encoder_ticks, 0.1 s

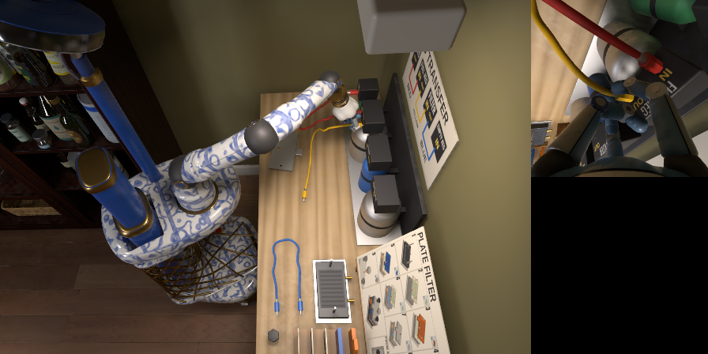R joints 37 50 63 81 114 -62 -120, 682 -50 985, 38 -17 -91, 82 -38 42, 21, tips 0 27 99, 9 -8 136, -12 -10 136. Torso joints 500. Base. Camera 88 -752 2154, 15 48 -86, 90 -42 -7
2466,2614,2759,2964,3348,1342,687,21,0,27,99,9,-8,136,-12,-10,136,500,0,0,2048

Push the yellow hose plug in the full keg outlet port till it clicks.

2465,2617,2756,2961,3342,1346,687,6,0,27,99,-2,0,134,2,1,134,500,0,0,2048
